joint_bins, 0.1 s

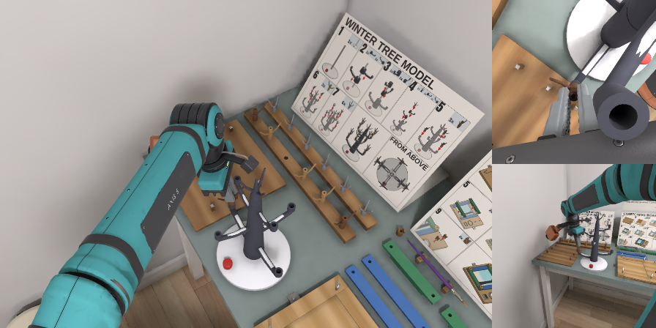R joints 16 -10 115 -14 74 -91, 519 -191 110, -5 -24 -97, -98 20 0, 11. Base. Camera 15 -215 925, 58 -1 -81, -2 -100 0

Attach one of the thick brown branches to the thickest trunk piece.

128 128 128 128 128 128 59 128 128 128
